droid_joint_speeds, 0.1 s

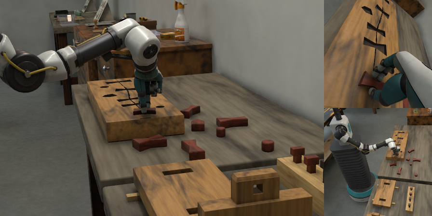R joints 37 -3 73 29 -87 -55, 584 -115 77, 1 0 -100, 50 87 1, 22, tips 15 27 124, 24 63 126, 6 64 125, -10 43 56, -22 42 51. Torso joints 375. Base. Camera -58 -1446 443, 45 86 -24, 88 -47 -5

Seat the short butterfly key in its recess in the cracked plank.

[-0.06, 0.11, 0.42, -0.08, -0.10, 0.55, 0.55, 0.000, 0.000, 0.000, 0.000, 0.000, 0.000, 0.000, 0.000, 0.000, 0.000, -0.001, 0.017, 0.000, -0.001, 0.011, 0.000, 0.000, 0.000, 0.00]
